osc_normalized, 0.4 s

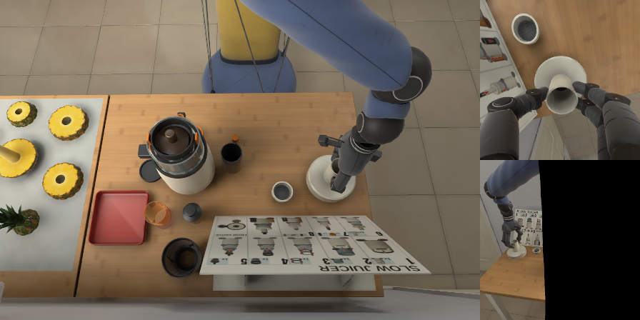R 788 229 99, 0 1 -100, -94 34 0, 38, tips 0 -30 176, 15 31 178, -15 31 178. Base. Camera 1046 -14 855, -35 -2 -94, -1 100 -2

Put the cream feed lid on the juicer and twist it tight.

[-0.001, -0.089, 0.238, 0.000, 0.000, 0.000, 0.69, 0.000, 0.000, 0.000, 0.000, 0.000, 0.000, 0.000, 0.000, 0.000, 0.000, 0.000, 0.000]
